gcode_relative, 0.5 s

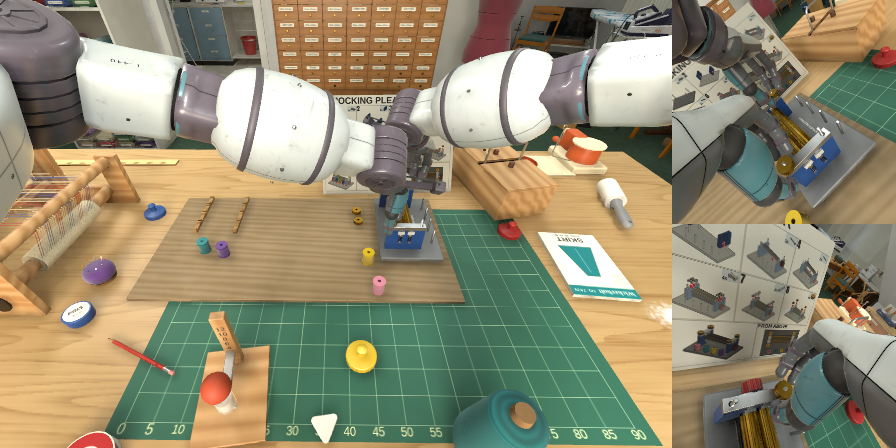R 908 -209 115, 0 0 -100, 76 -65 0, 34, tips 21 31 153, 34 85 154, 9 85 154. L 740 -131 115, 0 0 -100, -95 31 0, 35, tips 21 -30 153, 34 -85 155, 9 -85 154. Base. Head 0 41. Camera 193 0 583, 75 0 -66, 0 -100 0

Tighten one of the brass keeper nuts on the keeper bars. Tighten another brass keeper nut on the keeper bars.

T1 G91 G1 X0.5 Y0.4 Z3.8 A0.3 B0.0 C29.5 S34.0
T2 G91 G1 X0.4 Y0.0 Z4.6 A-0.1 B0.1 C29.3 S34.1
